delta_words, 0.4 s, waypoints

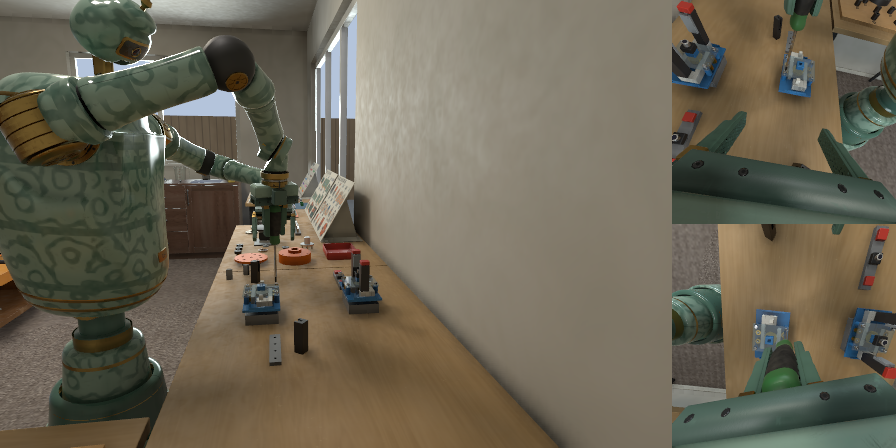R -155 222 1014, -4 100 9, 88 -1 47, 29. L -184 277 1187, 8 71 -70, -99 0 -11, 100. Base. Camera 1216, 0 20 98, 100 -1 0

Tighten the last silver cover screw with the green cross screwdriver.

R right 2 up 6 ccw 52 close 29 L right 0 B500500500
